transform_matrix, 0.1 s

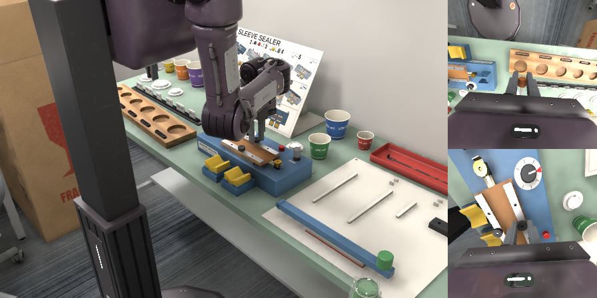R 363 -44 94, 0 0 -100, 95 -31 0, 21. L 249 294 241, 0 0 -100, 5 100 0, 17. Base. Camera -479 -870 779, 56 65 -52, 73 -68 -6
right matrix: 0.310 0.951 -0.003 0.363 0.951 -0.310 -0.002 -0.044 -0.003 -0.002 -1.000 0.094; gripper: 0.021
left matrix: -0.999 0.054 -0.004 0.249 0.054 0.999 -0.004 0.294 0.004 -0.004 -1.000 0.241; gripper: 0.017
base: 0.000 0.000 0.000

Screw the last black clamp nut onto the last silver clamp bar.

right matrix: 0.391 0.920 -0.004 0.362 0.920 -0.391 -0.003 -0.045 -0.004 -0.003 -1.000 0.096; gripper: 0.000
left matrix: -0.999 0.054 -0.004 0.248 0.054 0.999 -0.005 0.294 0.003 -0.005 -1.000 0.241; gripper: 0.000
